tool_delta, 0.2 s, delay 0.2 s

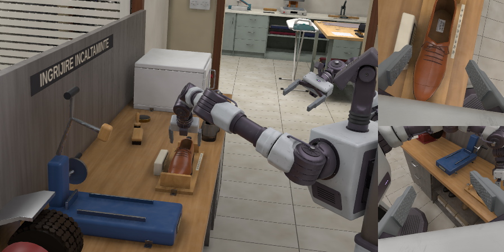R 433 482 1783, -73 38 -58, -68 -30 66, 104. L 31 735 1950, 7 84 54, 99 0 -13, 104. Camera 888, 2 32 95, 100 -6 0

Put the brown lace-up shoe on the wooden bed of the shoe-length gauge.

R500500500500500500500 L500530440500500500500
